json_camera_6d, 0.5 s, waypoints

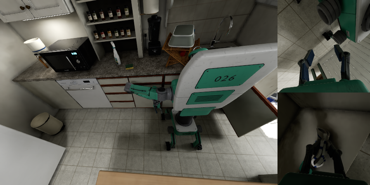R 1189 119 1611, 50 -13 85, 36 93 -6, 10. L 263 260 1270, 34 89 31, 80 -10 -60, 60. Base. Camera 1581, -12 -66 -75
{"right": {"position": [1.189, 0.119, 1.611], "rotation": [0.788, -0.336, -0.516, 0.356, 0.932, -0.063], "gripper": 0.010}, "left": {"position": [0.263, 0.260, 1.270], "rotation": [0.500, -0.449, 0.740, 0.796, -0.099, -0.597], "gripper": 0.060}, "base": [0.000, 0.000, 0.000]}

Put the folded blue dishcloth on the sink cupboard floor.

{"right": {"position": [1.198, 0.143, 1.612], "rotation": [0.775, -0.342, -0.532, 0.376, 0.925, -0.047], "gripper": 0.005}, "left": {"position": [0.263, 0.260, 1.270], "rotation": [0.500, -0.449, 0.740, 0.796, -0.099, -0.598], "gripper": 0.060}, "base": [0.000, 0.000, 0.000]}
